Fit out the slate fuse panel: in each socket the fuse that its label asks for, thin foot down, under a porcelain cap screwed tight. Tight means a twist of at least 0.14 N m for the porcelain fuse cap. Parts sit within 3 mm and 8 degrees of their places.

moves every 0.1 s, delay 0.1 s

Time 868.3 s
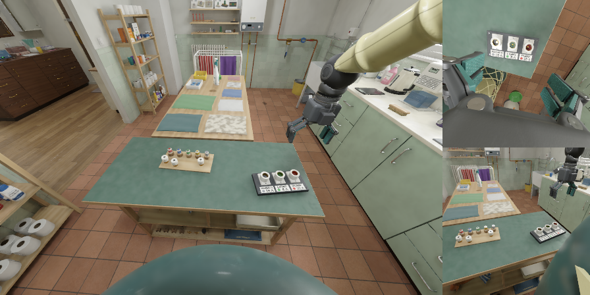C543 R576588352500600500600500494112e587456258

hold
R494502503
R484506508
R475509512
R470510514
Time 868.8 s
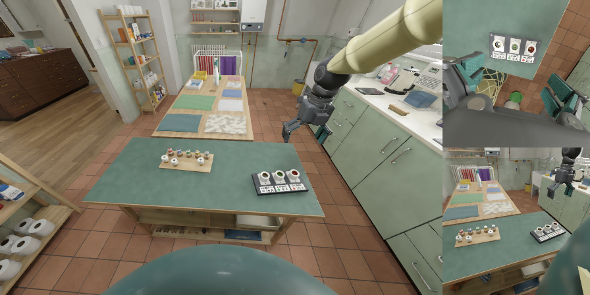C543 R572590355500600500600500493112e585456261

R467512515
R465513517
R462514519
R461514519
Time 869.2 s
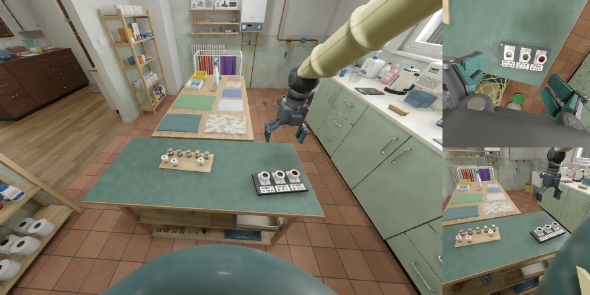C543 R557596362500600500600500493112e576458272

R461513518
R462513518
R464512517e481509523
R466510515
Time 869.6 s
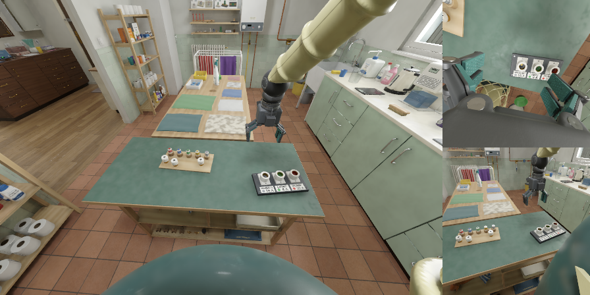C543 R540602370501600500600499493112e564461284

R469509512
R474509509
R482506506
R493503502
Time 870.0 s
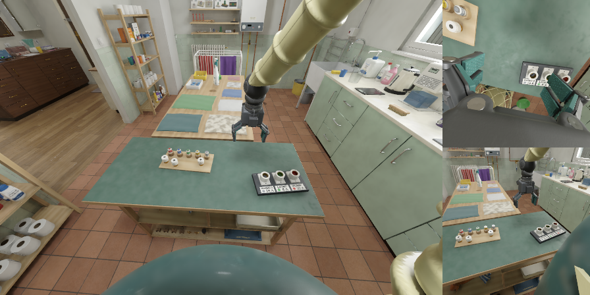C543 R528606375501600500600499494112e556465292

hold
hold
R498500501500500500460
R488504506500500500460
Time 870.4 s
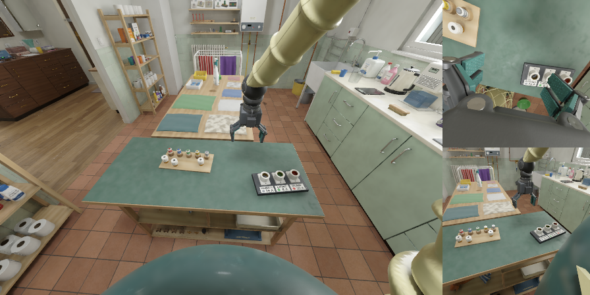C543 R527606375500600500600500493111e554465293

R478509511500500500460
R471513514
R467515516
R462515517
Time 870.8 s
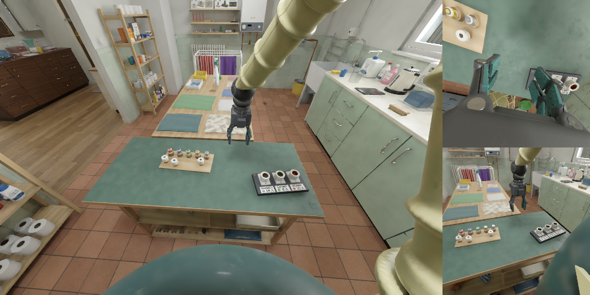C543 R517611380500600500600500493067e548469298

R459516518
R458515519
R458513519
R461512518
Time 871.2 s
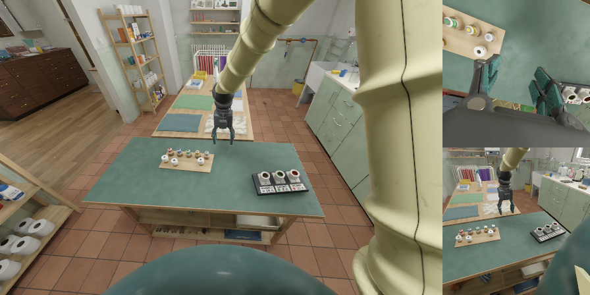C543 R499617389500600499600499494067e535477307

R464512515
R468511513e483516513
R474509510e493514513
R486505506e500508508
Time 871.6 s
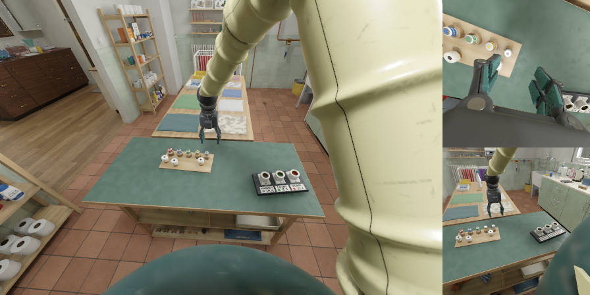C543 R484623395501600499600499493067e525485314

hold
hold
hold
R496514500500500500471
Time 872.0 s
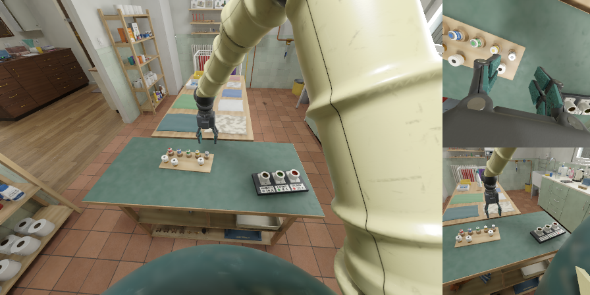C543 R481623396500600500600500493067e525487316

R493527500e498516515
R492533501e503520520
R494530503e500518517
R497518501
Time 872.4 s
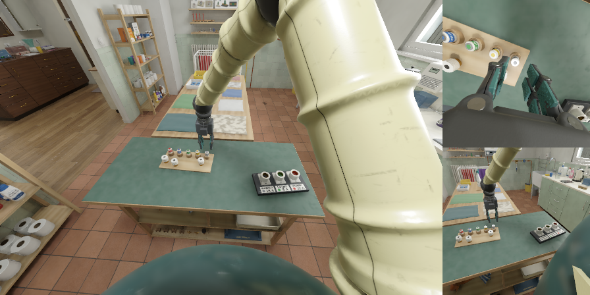C543 R479635396500600499600500493038e524493321

R498505500
hold
hold
R501510501
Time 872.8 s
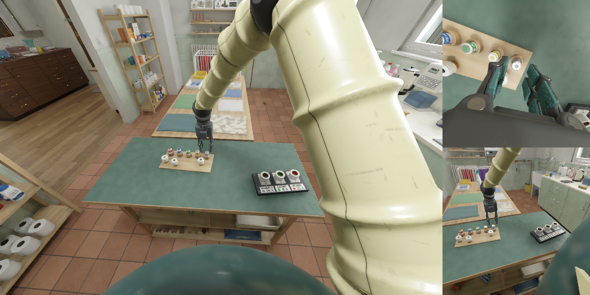C543 R478638397500600500600500493038e523496324

R500520502
R499526502e502516514
R499524502e508516515
R500514500e506510509
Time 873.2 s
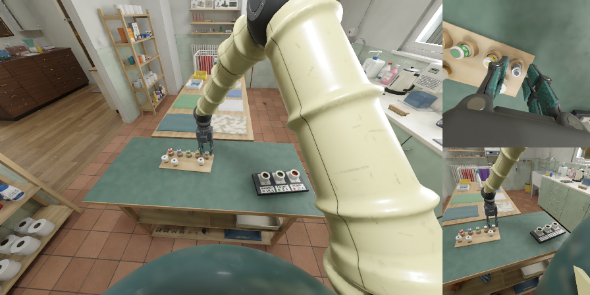C543 R478647398500600500600500493038e523500328

R500504499
hold
hold
R501499500
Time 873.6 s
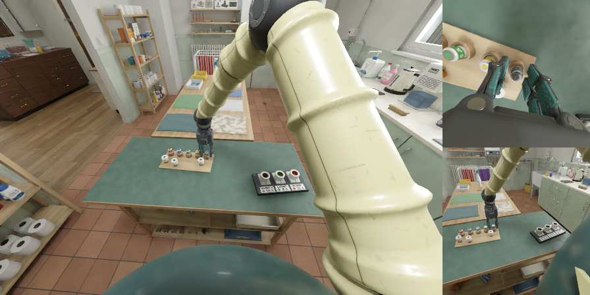C543 R478649398500600500600500493038e525503331

R501498499
hold
R500499499
hold
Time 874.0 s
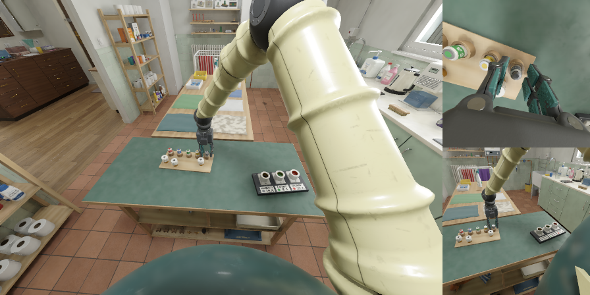C543 R478648397500600500600500493038e525503330

hold
R500500500500500500475
hold
hold
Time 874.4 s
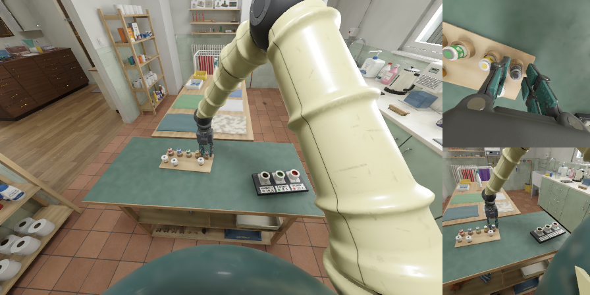C543 R478648397500600500600500493024e525502330

hold
hold
R500500500500500500492
hold
hold
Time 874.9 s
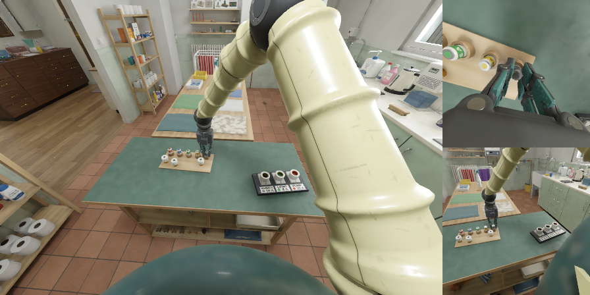C543 R478648397500600500600500493018e525503330

R500491500
R500481500
R501473498
R503471496
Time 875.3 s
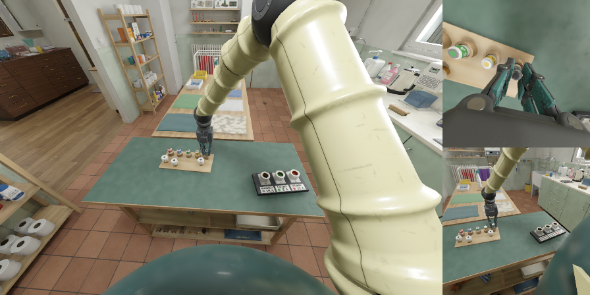C543 R478644397500600500600500493018e526500328

R511473493
R521478489
R530483484
R536486481
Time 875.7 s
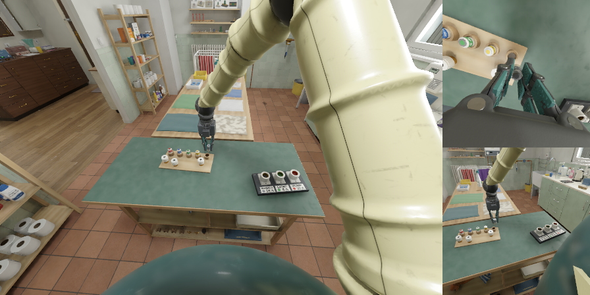C543 R483633394500600500600500494018e531491322

R538487478
R538488476e530480483
R539491477
R540495479
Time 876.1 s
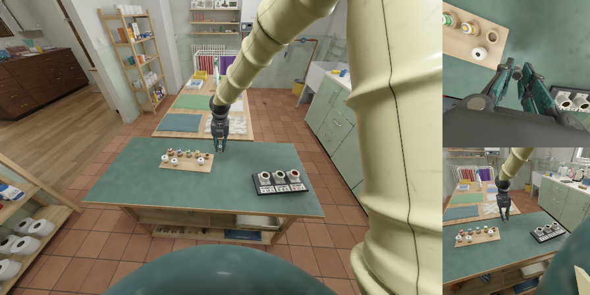C543 R499627385500600500600500493018e543481315

R540497479
R540498477
R540498477
R539498478
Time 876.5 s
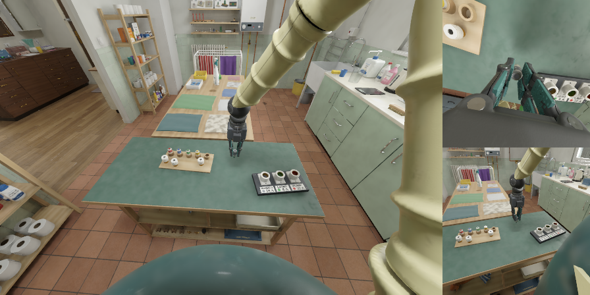C543 R517625375500600500600500493018e555475307

R540498479
R541500479e528492486
R539502481
R536504482
